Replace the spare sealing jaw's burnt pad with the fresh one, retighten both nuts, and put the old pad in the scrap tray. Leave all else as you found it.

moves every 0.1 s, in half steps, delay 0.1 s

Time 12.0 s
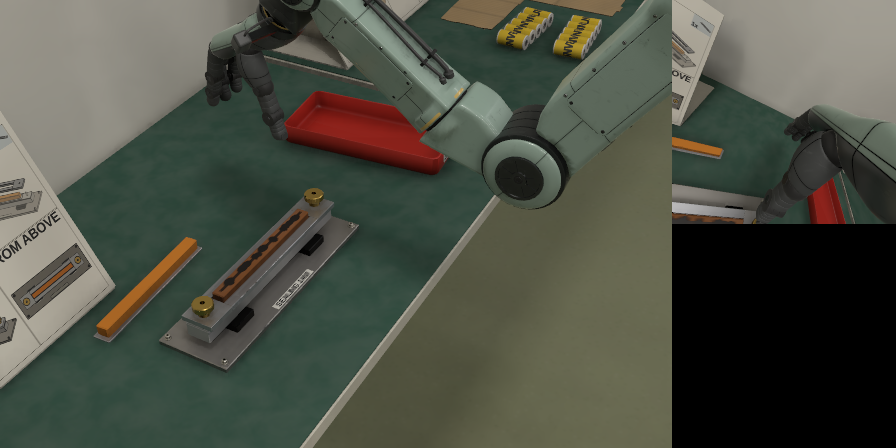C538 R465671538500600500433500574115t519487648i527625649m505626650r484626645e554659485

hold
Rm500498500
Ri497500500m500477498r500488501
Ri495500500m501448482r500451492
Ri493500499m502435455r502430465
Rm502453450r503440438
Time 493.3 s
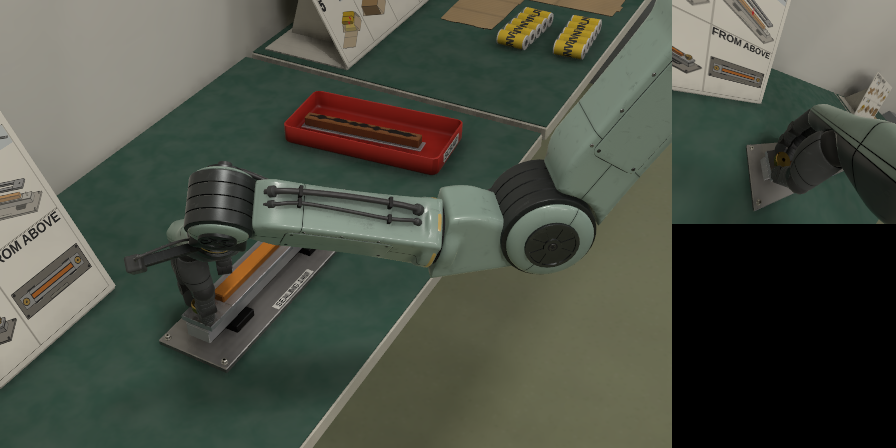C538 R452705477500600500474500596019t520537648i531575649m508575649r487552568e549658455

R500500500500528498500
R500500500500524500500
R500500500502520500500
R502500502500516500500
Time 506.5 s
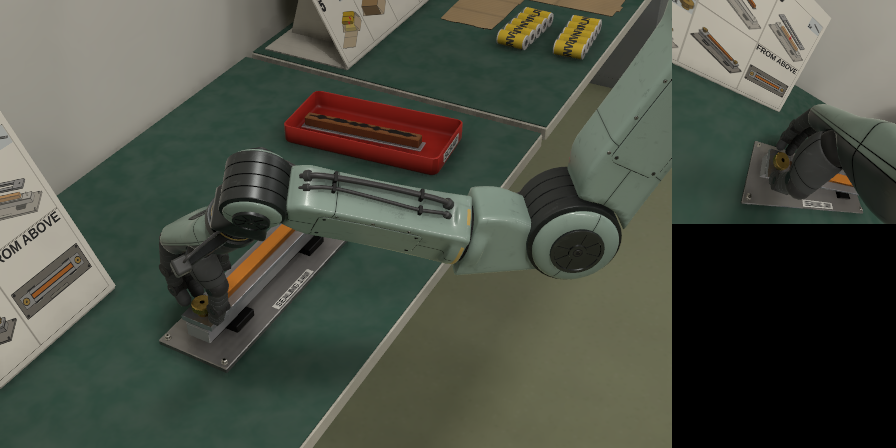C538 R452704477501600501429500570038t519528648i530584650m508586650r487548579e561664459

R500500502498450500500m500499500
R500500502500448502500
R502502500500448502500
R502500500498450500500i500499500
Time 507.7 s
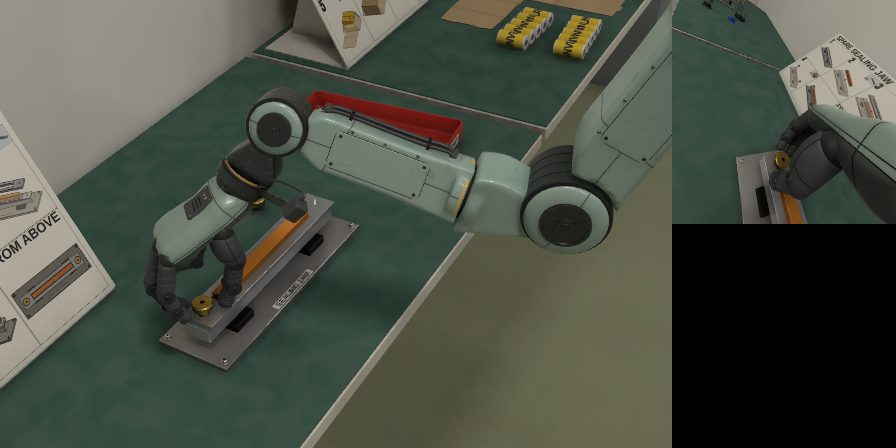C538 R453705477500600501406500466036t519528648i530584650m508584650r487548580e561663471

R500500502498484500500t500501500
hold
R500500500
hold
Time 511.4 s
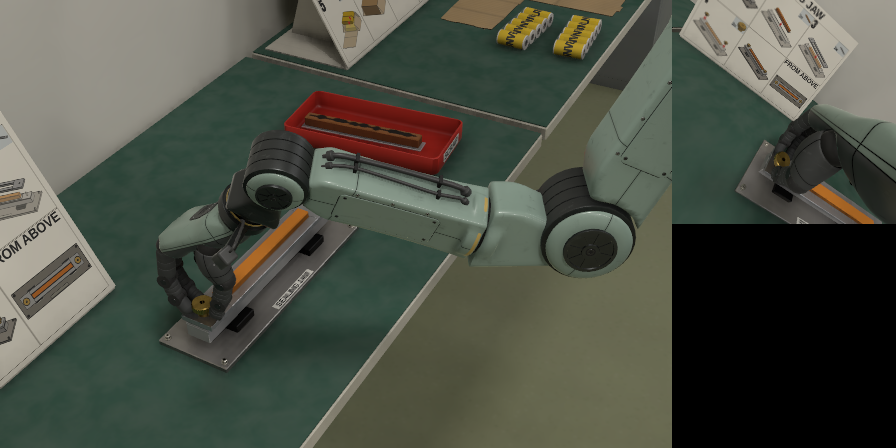C538 R452705477500600500418500557020t519537649i531576649m508575650r487551568e564665461

R500500500500530500500
R500500500500530498500
R498500500500532498500
R498500500500532500500
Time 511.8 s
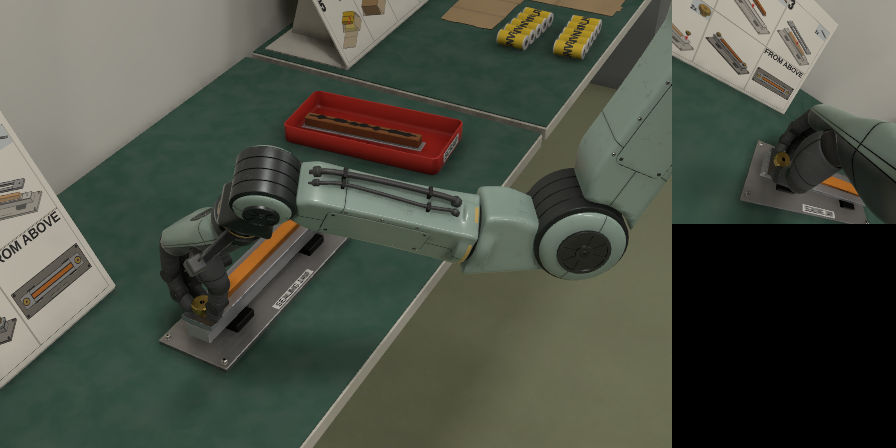C538 R452705477500600500434500575020t519537649i531576650m508575650r487551568e560663459

R500500500502530500500
R500500500502530500500t503510497
R500500500500532500500
R500500500500532498500t503508498
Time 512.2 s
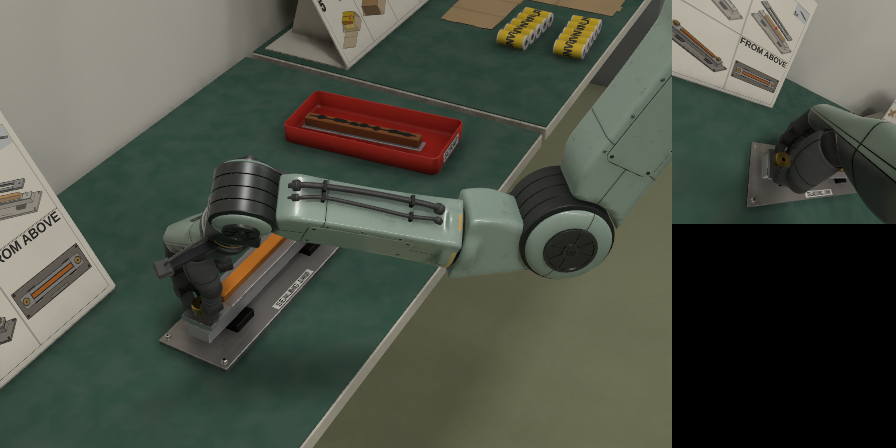C538 R452705477500600500454500589020t519537648i531576650m508575650r487551568e555661457

R498500500500530498500t503509498
R498500500500530500500t502506498i499497499m499496498
R500500500500530500500t502508498
R500500500500528500500t502509498i499496499
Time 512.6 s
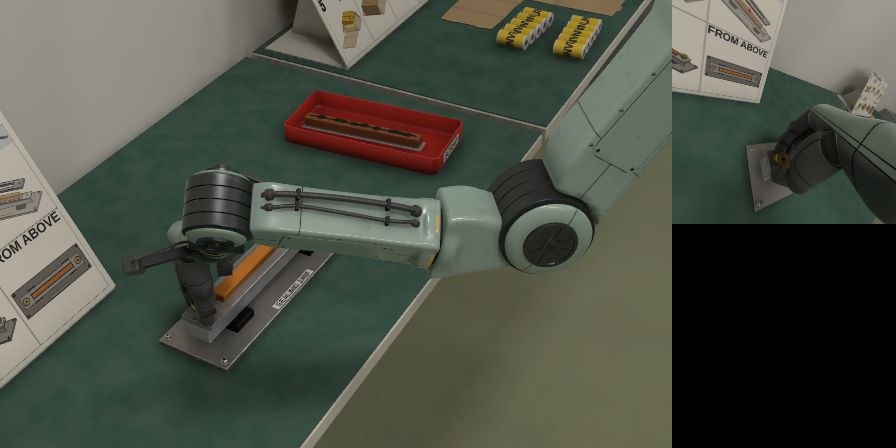C538 R452705477500600500477500597020t520536648i530576650m508575649r487551568e548657455

R500500500500526498500t502507498i500497499m500497499
R500500500500522498500
R500502500500518500500t502508498i500496499
R502502500498514500500t502509498m500496499
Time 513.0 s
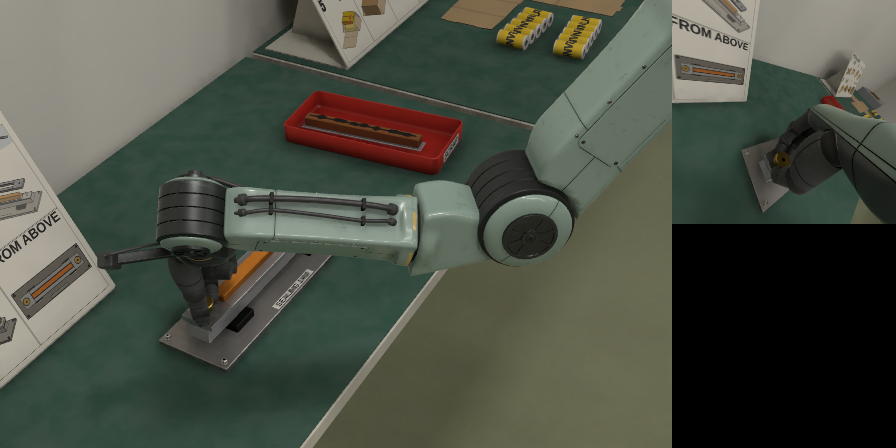C538 R452705477500600501495499600020t520536648i531576649m508575649r487551568e543653454

R502502500498508500500t502510498i499496499
Ri499495499
R500502500500502500500
hold
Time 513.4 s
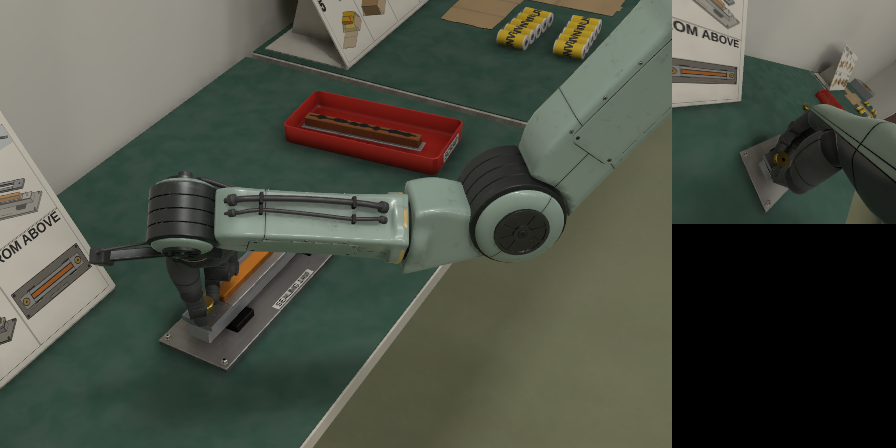C538 R452705477500600500500500600020t520537648i531576650m508575649r487551568e542653454

hold
Rt501506498i499497499m500497499
Rt500501500i500499500m500499500
R502500500t500499500i500501500m500501500
hold
Rt500499500i500501500m500502500
Ri500501500m500502500
Rt500496500i500504500m500505500
Rt500497500i500504500m500506501
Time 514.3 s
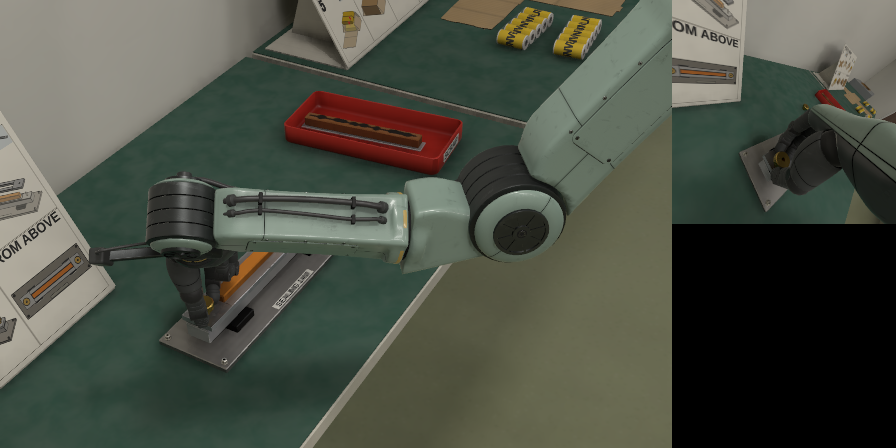C538 R452705477500600500500500600023t519535649i531578650m508576649r487551568e542653454

Ri500502500m500506501
Rm500506501
Rt501498500i500501500m500508501r500499501
R500500502t500497500i500502500m500510502r500498506
R500498502500498500500m499510502
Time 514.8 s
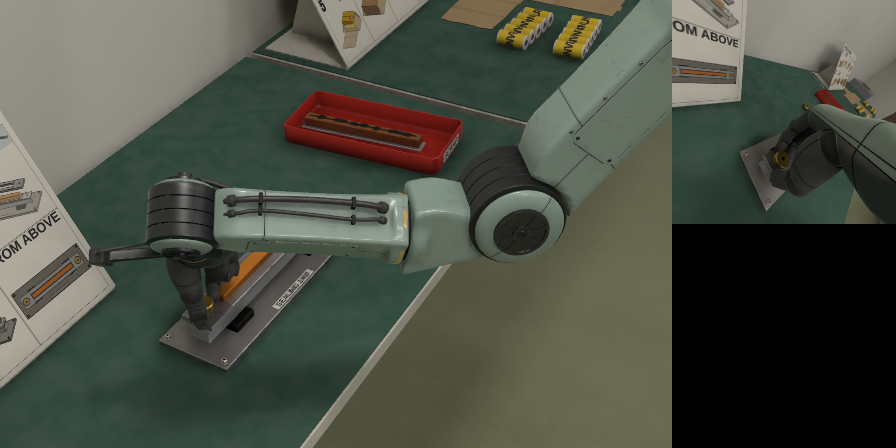C538 R452705476500600500500500600030t520531649i531581650m508579648r487551568e542653454

R502498504500490500500m499510503r500499507
R502498504500482500500i500501500m500511503r500499506
R502498506500474500500m500512503r500499505
R502498506500464500500t500499500i500501500m500512503
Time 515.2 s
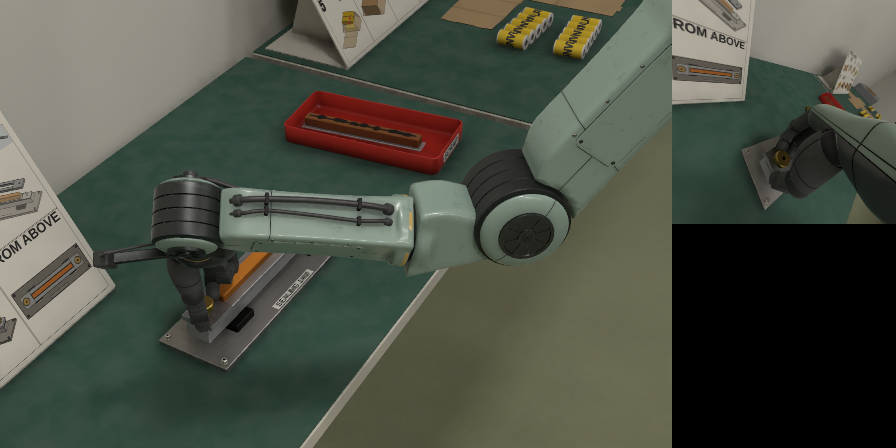C538 R452705476500600500490500600034t519529649i531583650m508581649r487549577e546655454

R502500506500456500500m500512503r500500502
R502500506500450500500t500499500i500501500m500512502
R502500506500448502500
R502500504500448502500m500503500
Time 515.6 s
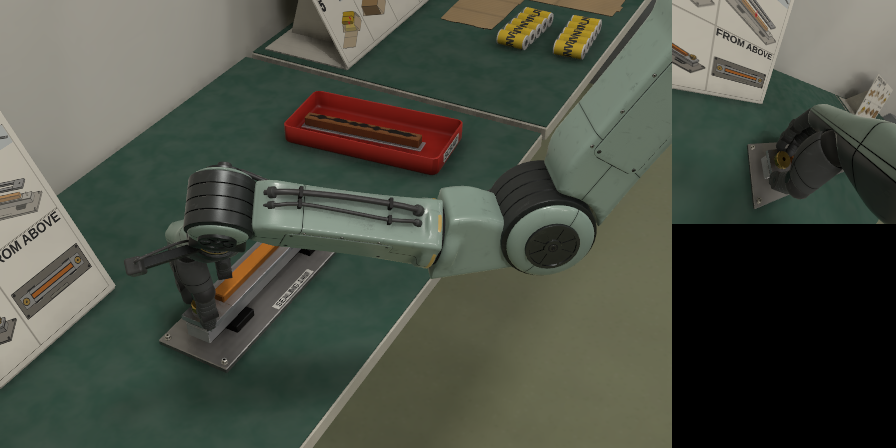C538 R452705477501600500457500590040t519528649i531584650m508592651r487548580e555661457

R500498502500448502500m500494499
R498498500500448502500t500502500i500499500m500497499
R500500500500448500500t500499500i500501500m500498499
R500500502500448500500t500499500m500497499
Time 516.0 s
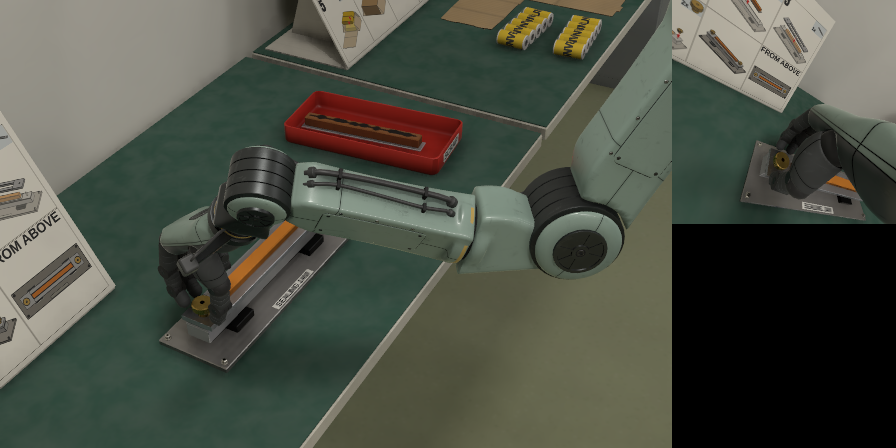C538 R452705477501600500425500567039t519529649i531584650m508589650r487548580e563665460

R500498502498450502500i500501500m500495500
R500500500498450502500m500498500
R500500500500448502500t500501500i500499500
R500500502500448500500t501505499i500497499m500499499r500500499
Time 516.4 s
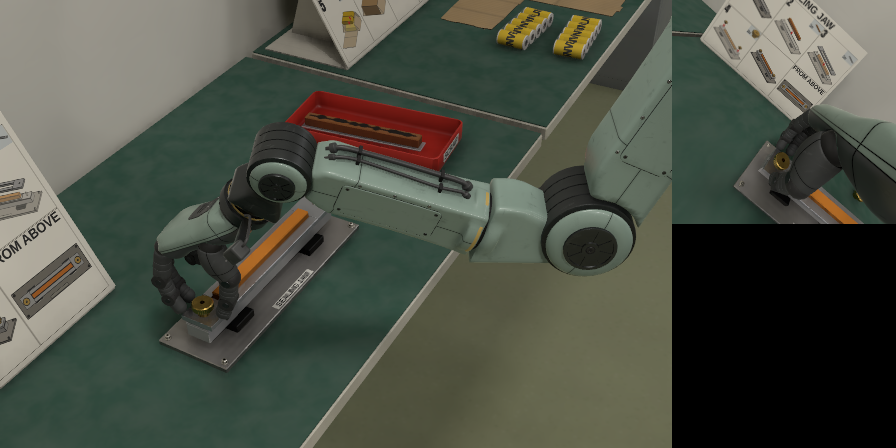C538 R452705477500600501405500533039t519528649i531585650m508586650r487548580e566666464

R500500502498450500500t500501500i500499500m500497500r499500500
R500500502498450500500t500502500i500499500m500498500r500500499
R500500502498448500500t500498501i500501501m500501501r500500501
R500500500498452500500t500499500m501500500
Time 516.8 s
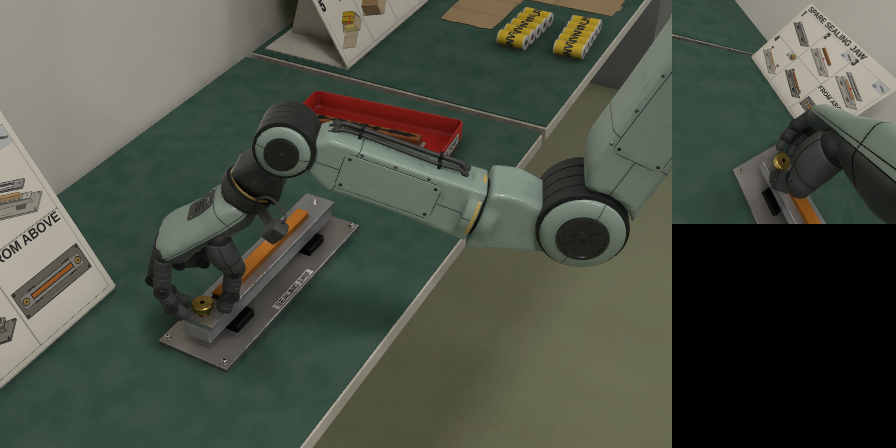C538 R452705477500600501400500493035t520530648i531583650m508584650r486548579e564665468

R500500500498458500500t500499500m500499500
R500500502500466500500i500499500m500498500
R500500502500476500500
R500500500498484500500
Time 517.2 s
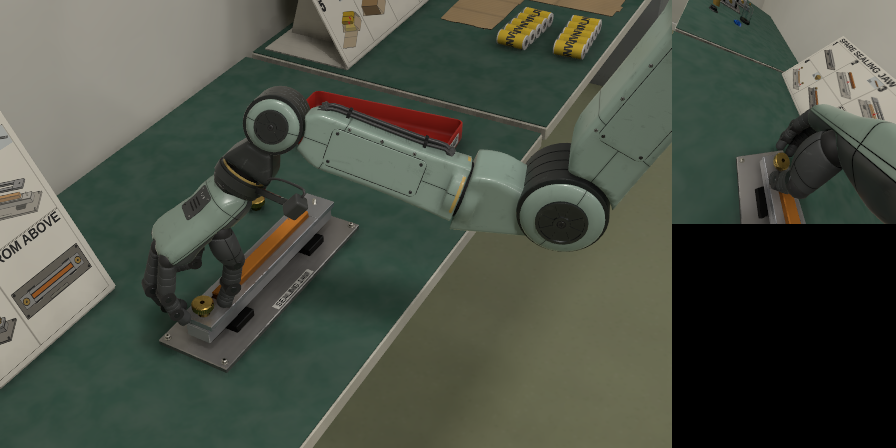C538 R452705477500600501407500464036t519529648i531583650m508584650r487548580e560663471

hold
hold
hold
Ri500499500r500500499
Rt500504499i499497499m500498499r500500498
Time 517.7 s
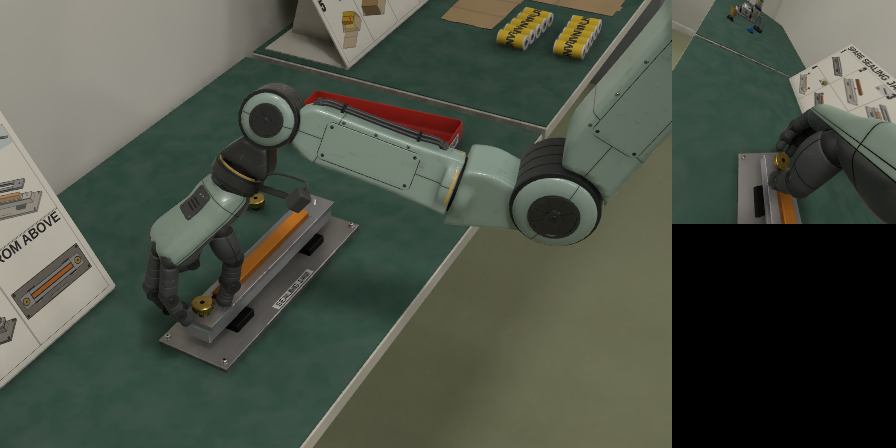C538 R452705477500600500409500460035t519529648i531582650m508583650r487548580e559663472

Rt500502500i500496500m500497500r500500499
Rt500505500i500494500m500494500
Rt500507500m500492500r500500501
Rt500509500i500494500m500495500
Rt500503500i500495500m500495500
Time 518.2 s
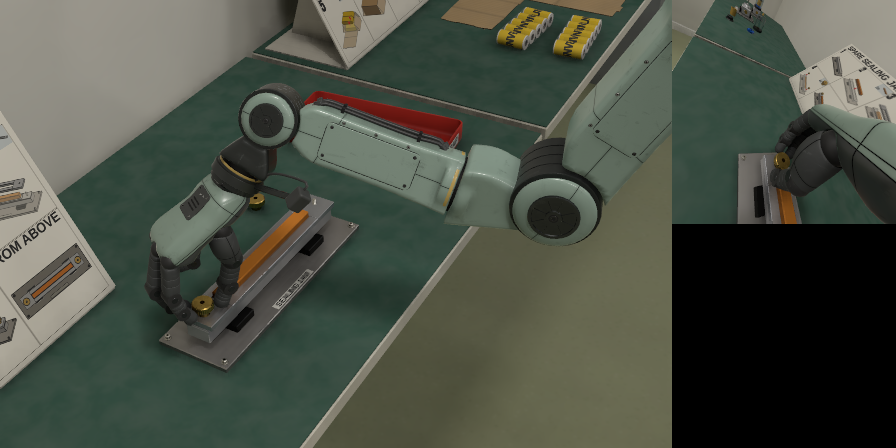C538 R452705477500600500408500460022t520535648i531576650m508576650r487548579e559663472

Rt500500499i500499500m500499500
Rt500504498i499497498m500497498r500500498
Rt501509498i499496498m500496498r500500496
Rt501510498
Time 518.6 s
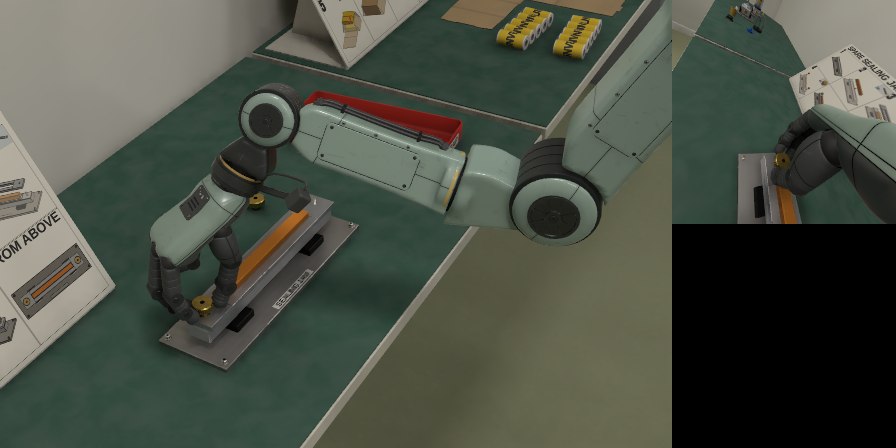C538 R452705477500600500408500460020t520535648i531574650m508575649r487548578e559663472

R502500500500504500500t501510498i499495499m500495499r500500496
R500500500500510500500t501510498m500495498r500500497
R500500500500514500500m500494498r500500497
R500500500502518500500r500501497
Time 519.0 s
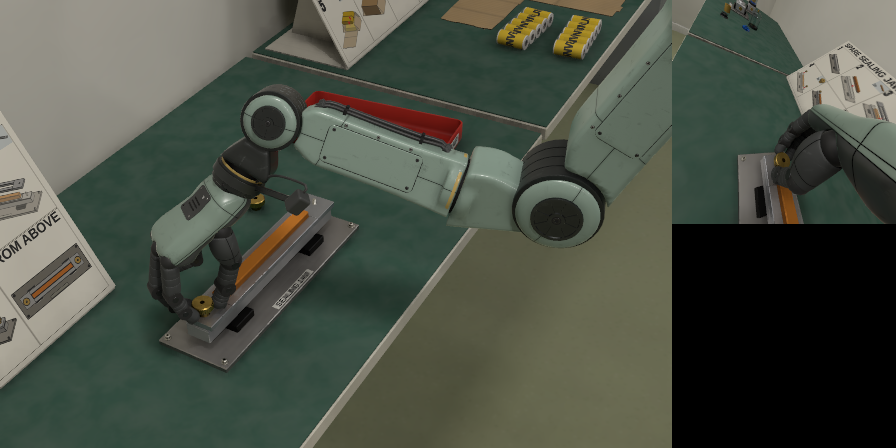C538 R452705477500600500406500466019t519536648i531574650m508575650r487548573e560663471

R500500500502524500500
R502500500500528500500r500501497
R502502498500530500500
R500502498500530500500r500501497
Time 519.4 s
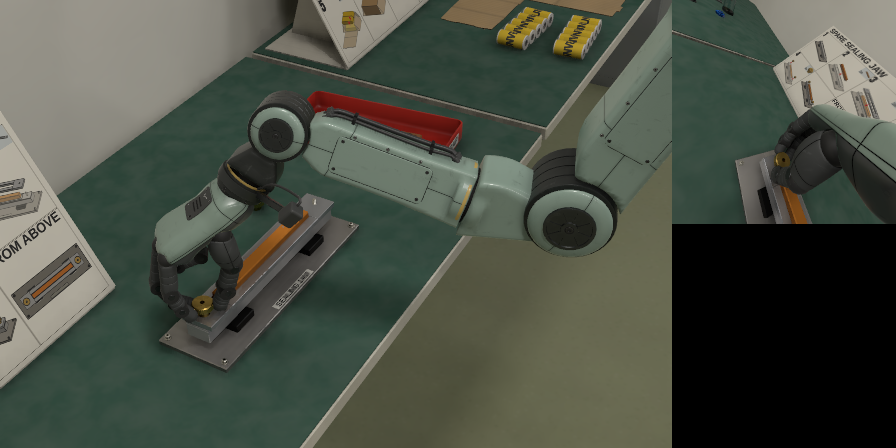C538 R452705477500600500401500486019t519536648i531574650m508575650r487550570e564665468

R502502500500530500500
R502502498500530500500
R502502498500532500500r500501499
R500502498502532500500
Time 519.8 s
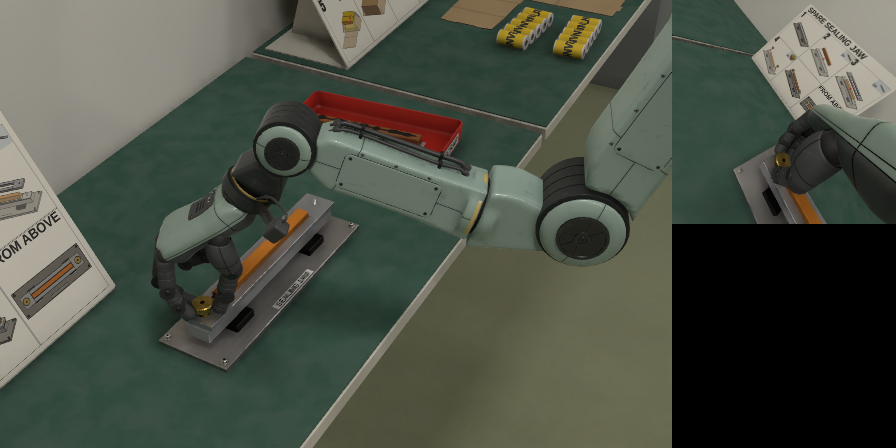C538 R452705477500600500400500509019t519536648i531574650m508575650r486551568e566666466

R500502500502532500500
R502502500500530500500
R502502500500530500500
R500502500500532498500
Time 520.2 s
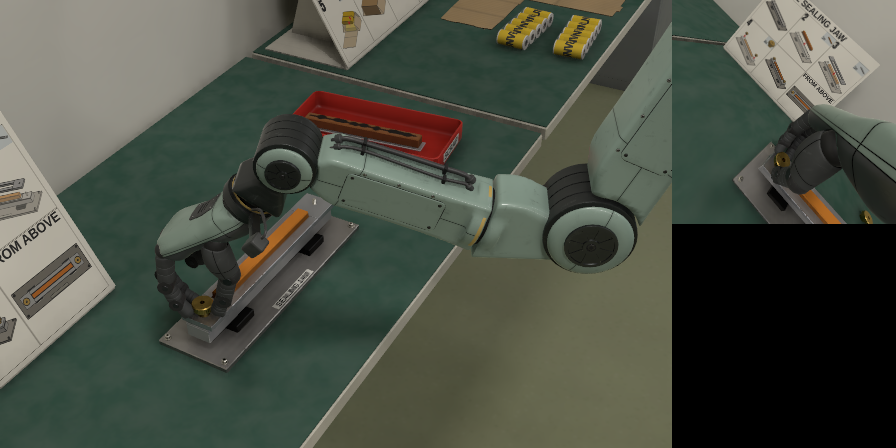C538 R452705477500600500406500533019t519536648i531574650m508575650r486551568e566666463

R502502500500532498500
R502502500502530500500
R500502500502530500500
R500502500500532500500
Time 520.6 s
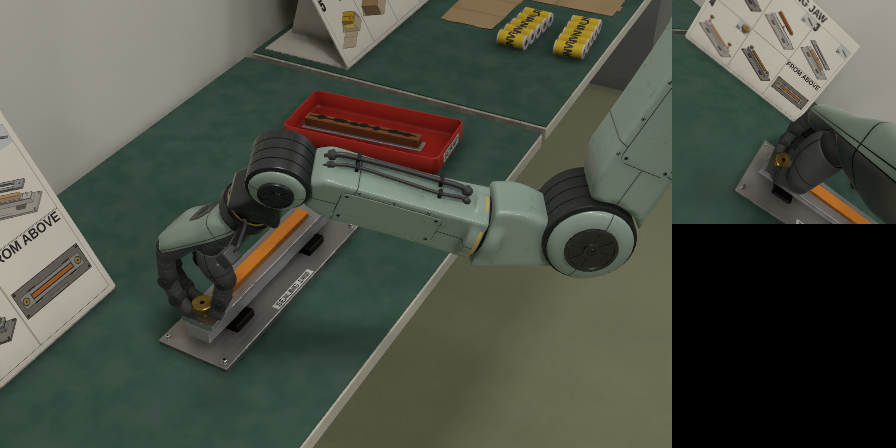C538 R452705477500600500416500555019t520537648i531575650m508575650r486551568e564666461

R502502498500532500500
R502500498500530498500
R500502500500530498500
R500502500500532498500
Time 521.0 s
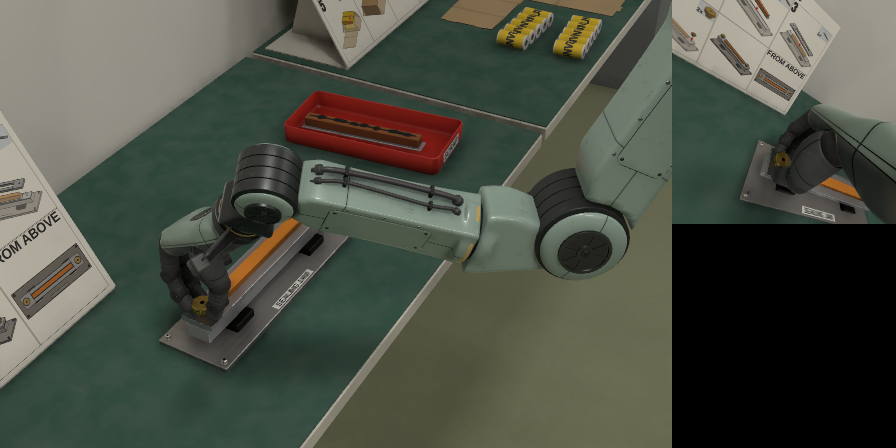C538 R452705477500600500432500573019t520537648i531575650m508575650r486551568e561664459

R500500498500532500500
R500502498500530500500
R500500498500530498500
R500500498500532498500
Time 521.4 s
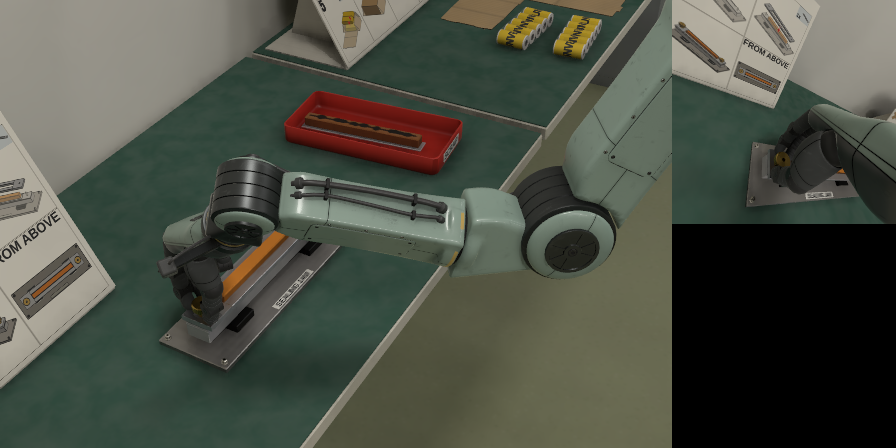C538 R452705477500600500451500587019t520537648i531575650m508575650r486551568e556662457

R500500500500532500500
R500500500500530500500
R500500500500530498500
R500500500500530498500
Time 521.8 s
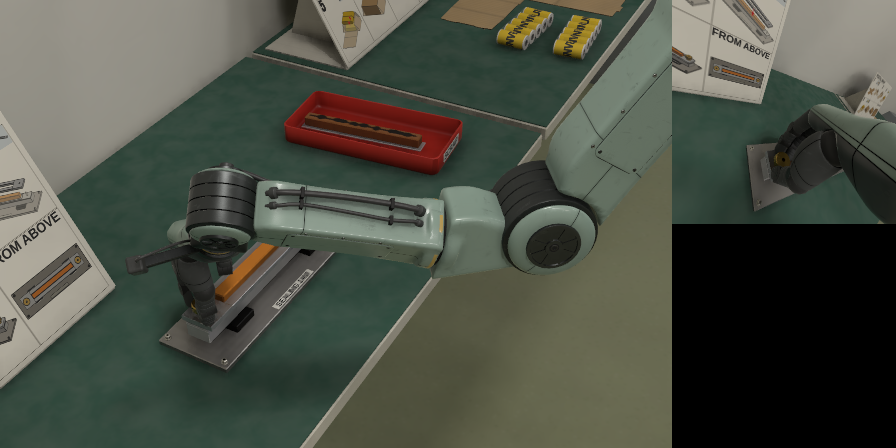C538 R452705477500600500474500596019t520537648i531575650m508575650r486551568e550658455

R500500500500528500500
R500500498500526500500
R500500498500522498500
R500500498500518498500
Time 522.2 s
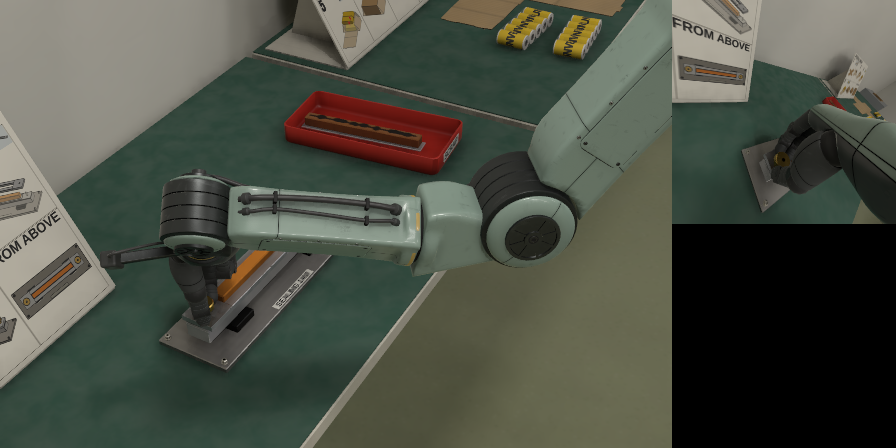C538 R452705477500600500493500600019t520537648i531575650m508575650r486551568e544654454

R500502498500514500500
R500502498500508500500
hold
hold
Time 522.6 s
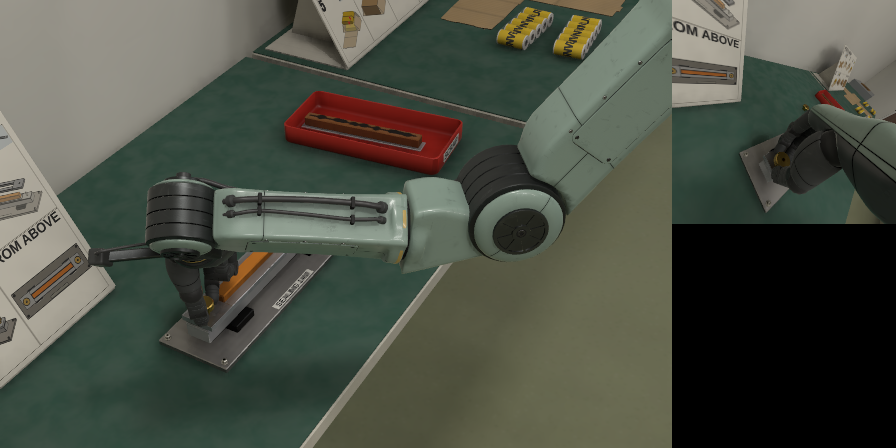C538 R452705477500600501500499600019t519537648i531575650m509575650r486551568e542652454

R500500500498500500500t501506498i500497499m499496498
Rt500501500i500499500m500499500
Rt500499500i500501500m500501500
hold
Rt500499500i500501500m500502500
Rt500499500i500501500
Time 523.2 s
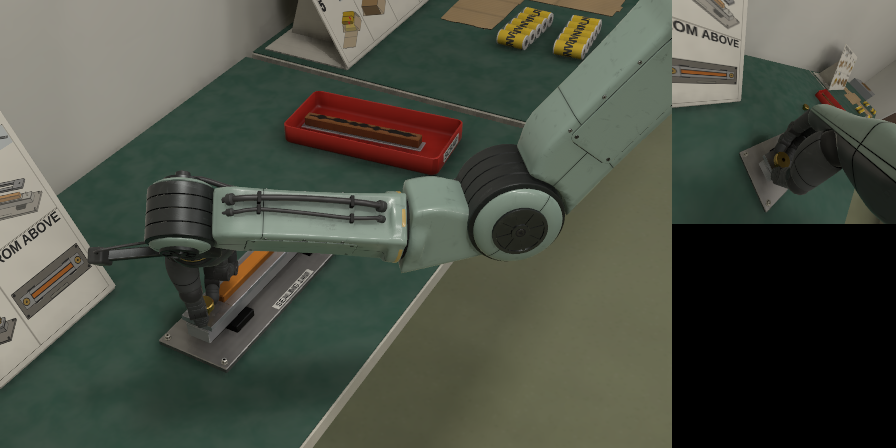C538 R452705477501600500500500600023t519535649i531577650m508576650r486551568e542652454

Rt500496500i500504500m500505500
Ri499505499m500506500
Ri499503500m500507501
Ri500501500
Rt500498500i500502500m500508501r500499503
R502500502m500509501r500499506
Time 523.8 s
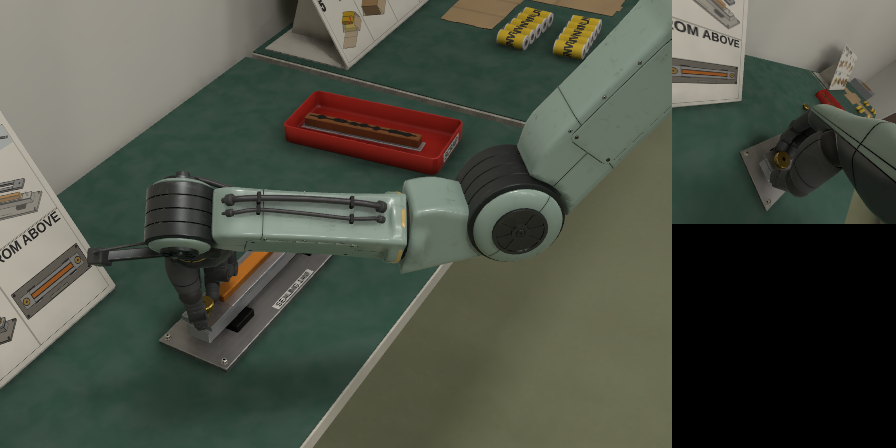C538 R452705476500600500500500600030t519531649i530581650m508579649r486551568e542652454

R502498502500498500500i500502500m500509502r500499506
R502498504500490500500t501499500m500509502r500499507
R502500504500482500500t501499500m500509502r500499506
R502500504500474500500m500510502r500499505
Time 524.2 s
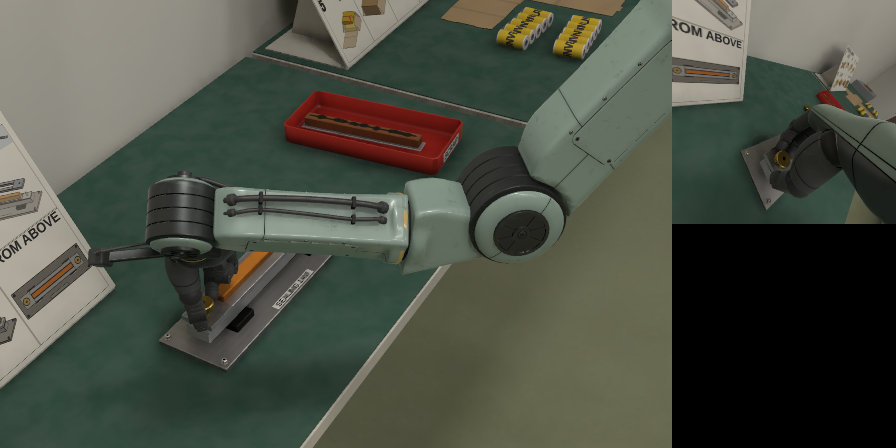C538 R452705476501600500495500600034t519530649i530583650m508581649r487549576e544654454

R502500506500466500500t500499500i500501500m500510503
R502500506500456500500t500499500m500510503
R504500506502450502500m500510503
R504500504500448502500t500499500
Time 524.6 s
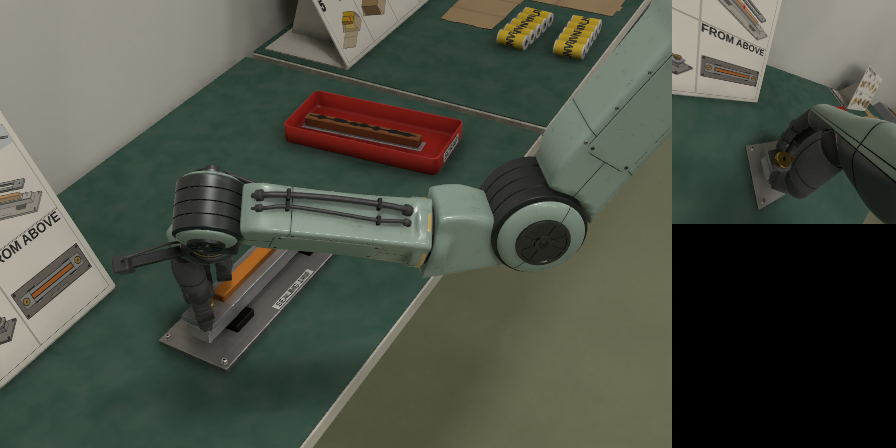C538 R452705476501600500467500594039t519529648i530584650m508589651r487549579e553660456

R502498502500448500500m500497499
R500500502500448500500m500493498
R500502500500448502500t500499500
R502500500500448502500m500496499
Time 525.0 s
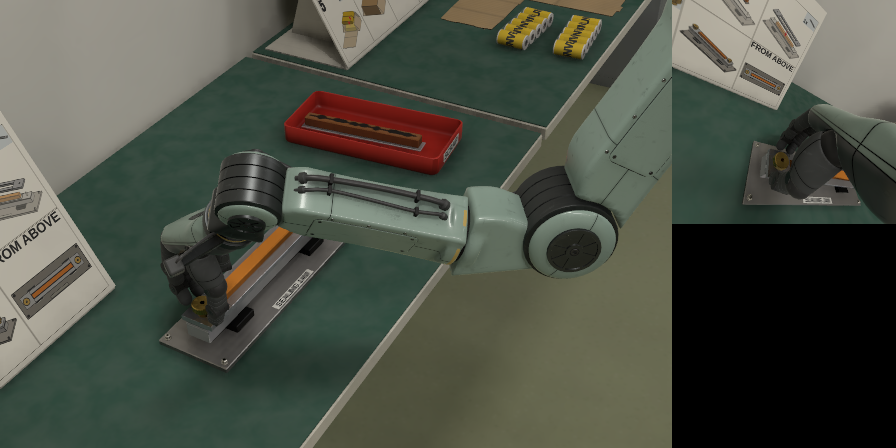C538 R452705477501600500432500574038t519528648i530584650m508587650r487549579e561664459

R502498500500448502500
R500498502498450500500
R500502502498450500500
R498500500498448502500
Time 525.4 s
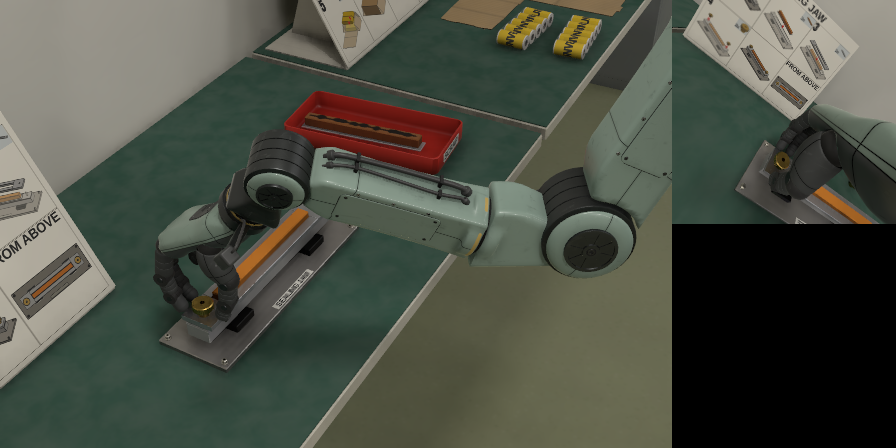C538 R452705477501600501409500542038t519528648i530584650m508585650r487549579e565666463

R500500500500448502500
R502500502500450500500t500504500i500498500m500498500r500500499
R502500502498450500500t500501500i500499500m500499500r500500501
R500500502498448500500t500503500i500498500m500498500r500499500
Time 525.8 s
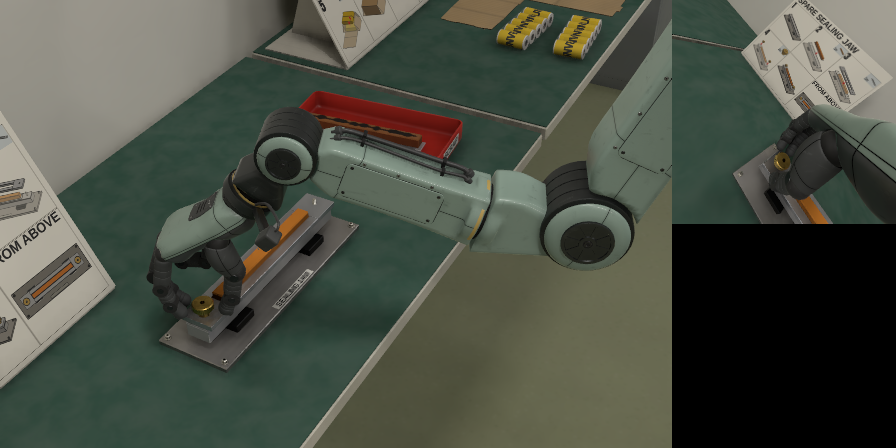C538 R453705477500600501400500503035t519529648i530583650m508584650r487549579e565666467

R498502502498452500500t500499500i500501500m500499500r500500501
R500502502498458500500m500500501
R500500502500466500500i500501500m500501500
R500500500500476500500
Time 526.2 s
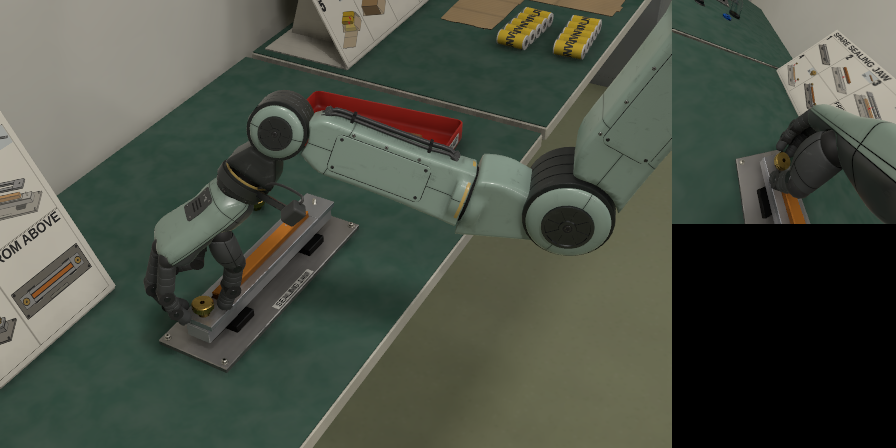C538 R452705477500600500405500469035t519529648i530584650m508583650r487549580e561663471

R500500500498484500500
hold
hold
Rt500501500i500499500m500499500
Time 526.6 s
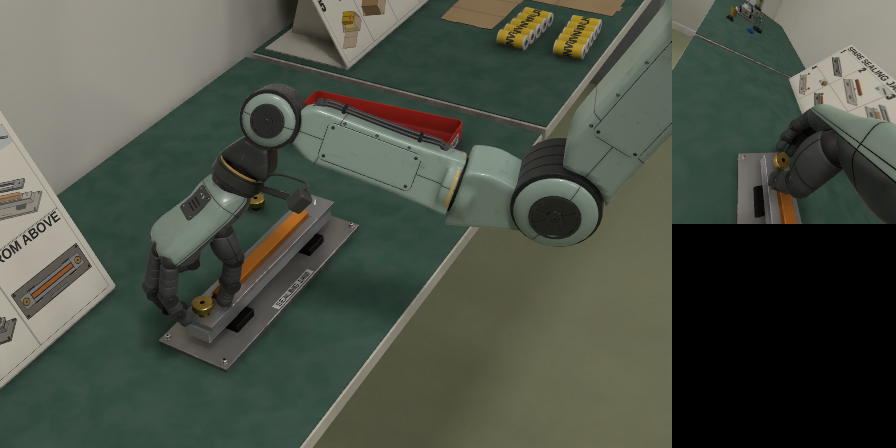C538 R452705477500600500409500460036t519529648i530584650m508584650r487549580e559663472

Rt500502500
Rt500500501
Rt500503500i500496500m500497500
Rt500506500i500493500m500493500
Ri500490500m500490500
Rt500505500i500495500m500495500
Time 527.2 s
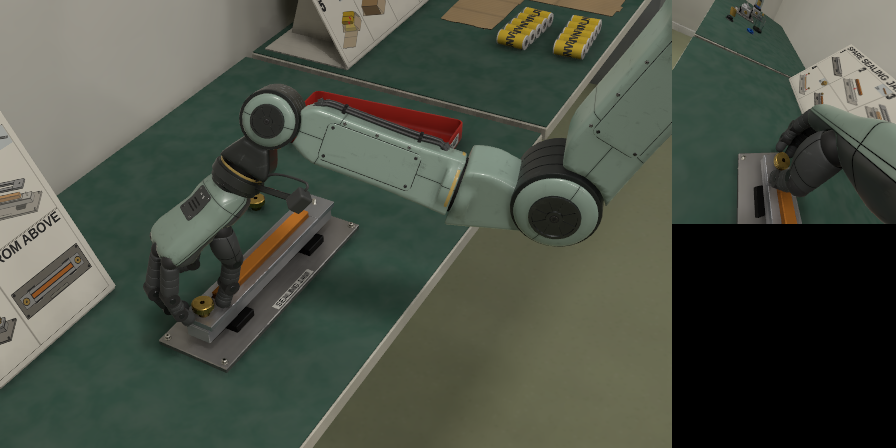C538 R452705477500600500408500460026t519533649i530578650m508578650r487549580e560663472

Rt500499500
R502500500t500504499i500498499m500499499r500500499
Rt501508497i500496498m500497498r500500496
Rt501512497i499495498m500495498
R500500500500502498500r500500496
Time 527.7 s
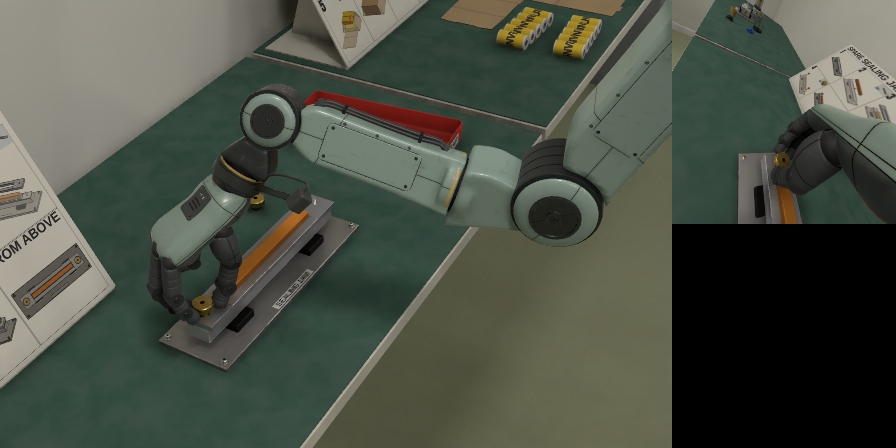C538 R452705477500600500408500460020t519536648i531575650m508576650r487549577e560663472

R500500500500506498500i499494499m500494498r500500497
R500500500502512500500r500500497
R502500500502516502500r500500497
R502500500500522500500r500501497
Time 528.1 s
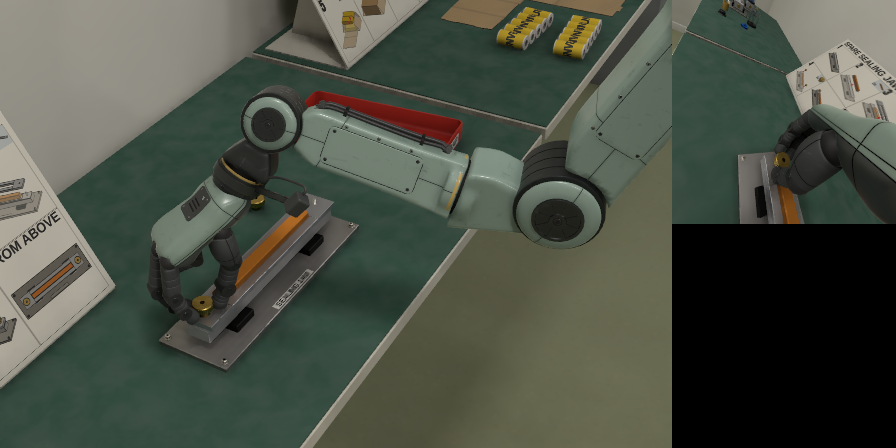C538 R452705477500600500406500467020t519536648i531574650m508576650r487549573e561664471

R500500500500526500500
R500502500500528500500r500501497
R500502500500530500500
R500500500500532500500r500501497
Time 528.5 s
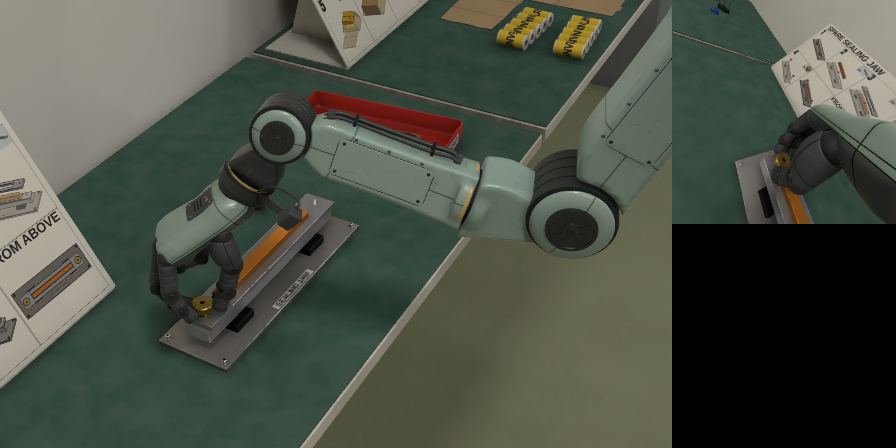C538 R452705477500600500401500488020t519536648i531574650m509575650r487550570e564665468

R500500498500532500500
R500502498502530500500
R500500500502530500500
R500500500500532500500
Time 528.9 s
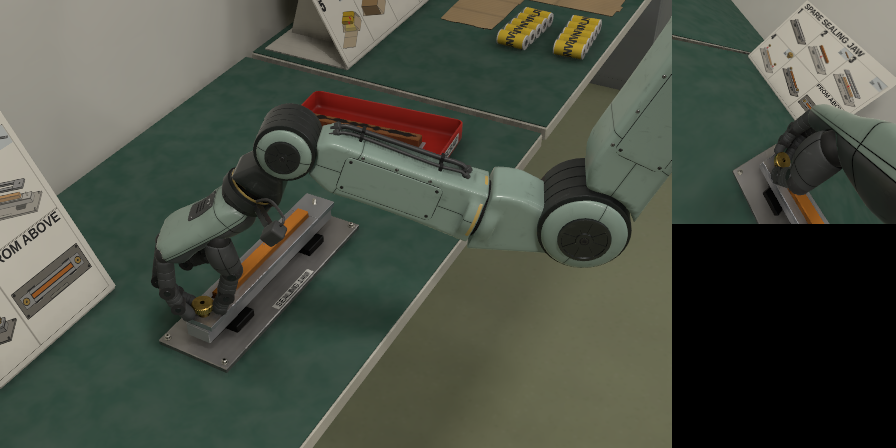C538 R452705477500600500401500512020t519536648i531574650m509575650r487551568e566666465

R500502500500532500500
R500500500502530500500
R500500500502530500500
R500502500500532498500t502510497r500501500
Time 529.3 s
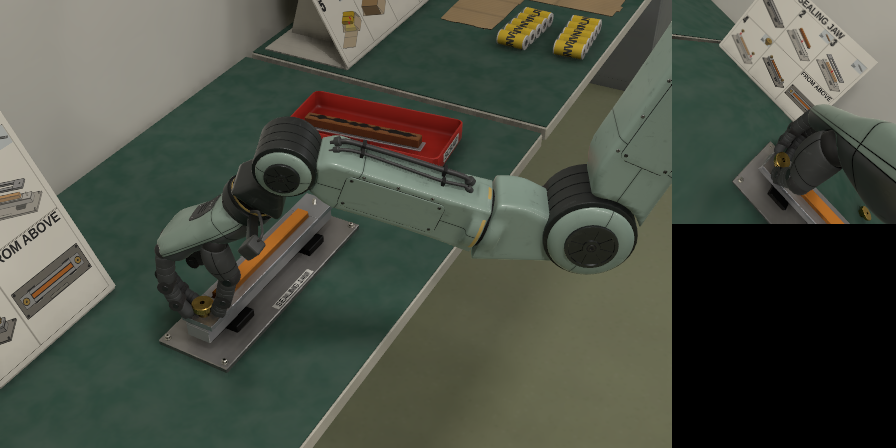C538 R452705477500600500407500536020t519536648i531574650m509575650r487551568e566666463

R500502500500532498500
R500502500500530500500
R502500500500530500500
R502500498500524500500
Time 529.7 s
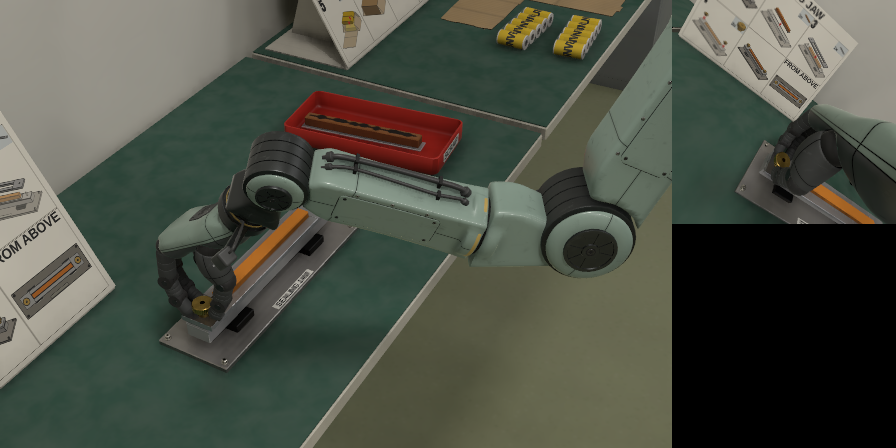C538 R452705477500600500418500557020t520536648i531574650m508575649r487552568e564666461

R500502500502516498500
R500500500502510498500
R502500500500510500500
R502502500500510500500
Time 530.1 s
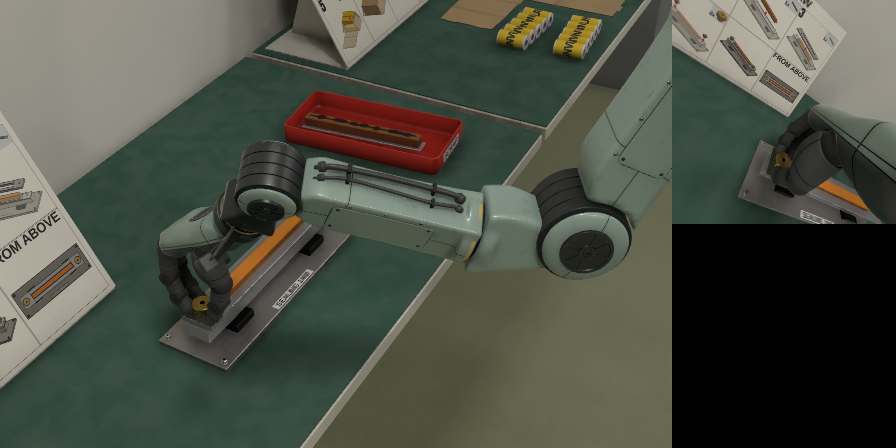C538 R452705477500600500424500565020t520536648i531574650m508575649r487552568e563665460

R500502500500510500500
R500500500500518500500
R500500500500526498500
R500500498500530498500
